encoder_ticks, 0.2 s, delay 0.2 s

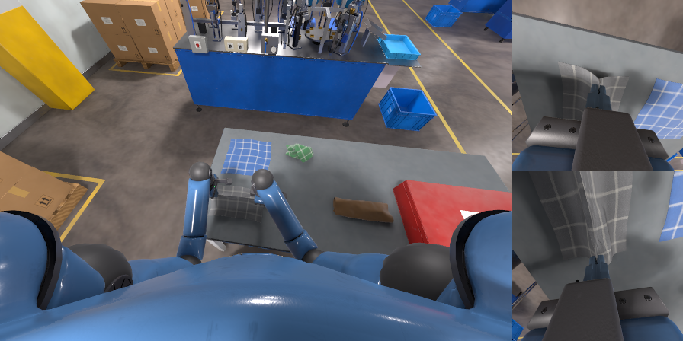R joints -32 3 109 -3 -109 -51, 402 -24 871, 6 -1 -100, 99 -14 6, 2. L joints -3 -1 114 1 -109 85, 433 196 871, 7 -1 -100, 99 -14 7, 2. Torso joints 705. Base. Head 0 58. Camera 99 0 1616, 53 0 -85, 0 -100 0
1682,2081,3290,2018,805,1469,2,2015,2038,3340,2054,810,3017,2,705,0,0,2048,2047,2708

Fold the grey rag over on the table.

1696,2118,3317,1982,785,1438,0,2014,2079,3363,2059,799,3025,1,705,0,0,2048,2048,2708
